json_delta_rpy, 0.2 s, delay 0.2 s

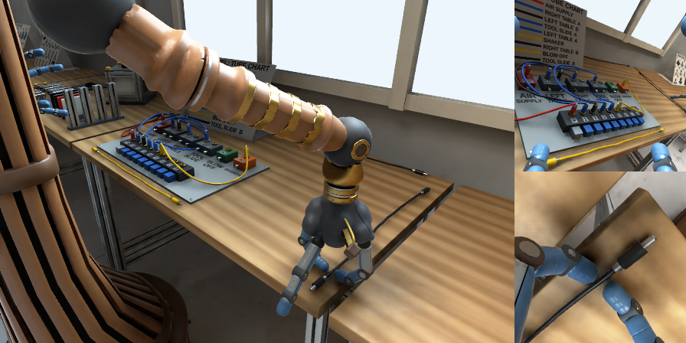R 273 -707 4, 0 0 -100, -2 100 0, 15, tips 0 -17 163, 146 0 157, 0 17 163, -146 0 158. L 122 296 245, 84 -55 2, -19 -26 95, 195, tips 0 110 179, 110 0 179, 0 -109 179, -109 0 179. Camera -220 -1006 505, 63 64 -44, 72 -70 0

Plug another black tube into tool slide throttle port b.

{"right": {"grip": 0.00, "thumb": {"thumb_x": 0.0, "thumb_y": 4.1, "thumb_z": 0.1}, "middle": {"middle_x": 0.0, "middle_y": -3.6, "middle_z": 0.2}}}
